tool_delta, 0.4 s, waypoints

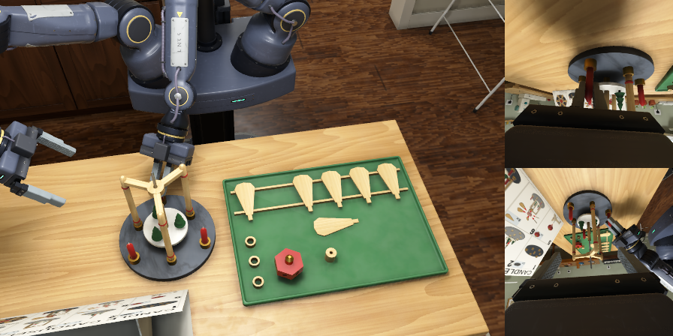R -359 825 594, 71 70 3, -4 1 100, 110. L -212 1010 686, -25 71 -66, 94 0 -35, 13. Base. Camera 1082, 0 80 60, 100 -1 0

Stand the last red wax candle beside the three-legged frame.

R500500500499500499500 L508500505501500501487 B501500500
